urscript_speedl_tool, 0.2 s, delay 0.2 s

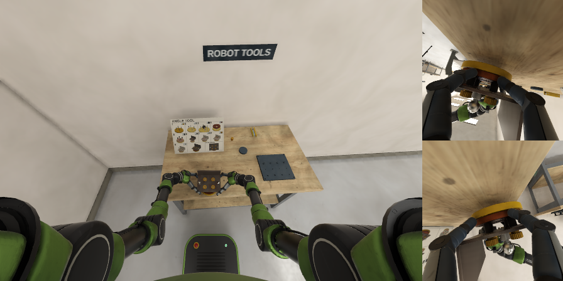R 51 968 378, -81 58 -7, 1 -11 -99, 80, tips 0 -37 147, 12 34 149, -12 85 142. L -81 967 384, 81 58 -10, 2 13 99, 59, tips 0 17 146, 12 -34 147, -12 -85 141. Base. Head 0 52. Camera 1023, 0 79 62, 100 0 0

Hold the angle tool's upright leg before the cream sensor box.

speedl(in_tool([0.000, 0.000, 0.000, 0.00, 0.00, 0.00]), a=5) # right
rq_move(100) # right
set_thumb([0.000, 0.000, 0.000]) # right
set_index([0.000, 0.000, -0.005]) # right
set_middle([0.000, 0.000, 0.000]) # right
speedl(in_tool([0.000, 0.000, 0.000, 0.00, 0.00, 0.00]), a=5) # left
rq_move(148) # left
set_thumb([0.000, 0.042, 0.008]) # left
set_index([0.000, 0.019, -0.003]) # left
set_middle([0.000, 0.000, 0.000]) # left
set_base([0.000, 0.000, 0.00])
set_head([0.00, 0.00])
